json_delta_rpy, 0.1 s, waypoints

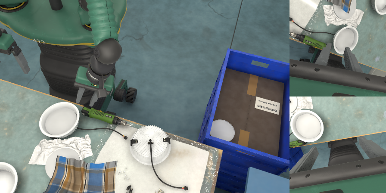R 381 3 1031, 0 0 -100, 0 -100 0, 110. L 418 298 989, 13 -38 -92, 23 -89 40, 35. Base. Camera 831 638 1756, -53 -16 -83, -29 96 0

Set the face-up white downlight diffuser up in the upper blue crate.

{"right": {"position": {"x": 0.1, "y": 0.6, "z": -0.4}, "rotation": {"roll": 0.1, "pitch": -0.1, "yaw": 0.0}}, "left": {"position": {"x": -14.5, "y": -36.1, "z": -79.8}, "rotation": {"roll": 0.2, "pitch": 0.7, "yaw": -0.1}, "grip": 0.35}}
